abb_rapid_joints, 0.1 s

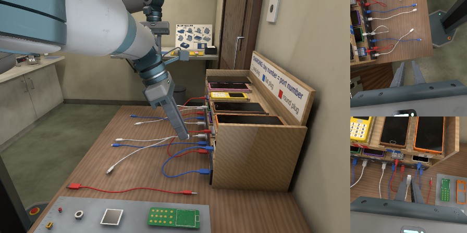R joints 90 41 -106 114 -122 76 -84, 638 -219 107, 39 -10 -92, -26 -97 0, 15. L joints 84 46 -78 100 97 -90 -51, 605 228 209, -5 -20 -98, -96 26 0, 24. Torso joints 751. Camera 524 -717 416, 16 88 -45, 98 -18 0
T_ROB_R: MoveAbsJ [90.0,40.9,-106.4,114.4,-121.7,76.0,-84.3], vmax, fine, tool0;
T_ROB_R: g_MoveTo 14.9;
T_ROB_L: MoveAbsJ [84.1,46.4,-78.4,100.3,96.5,-90.3,-51.4], vmax, fine, tool0;
T_ROB_L: g_MoveTo 23.9;
Set_torso [750.9];

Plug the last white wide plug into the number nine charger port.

T_ROB_R: MoveAbsJ [86.3,39.8,-109.0,108.7,-126.6,70.6,-85.0], vmax, fine, tool0;
T_ROB_R: g_MoveTo 0.4;
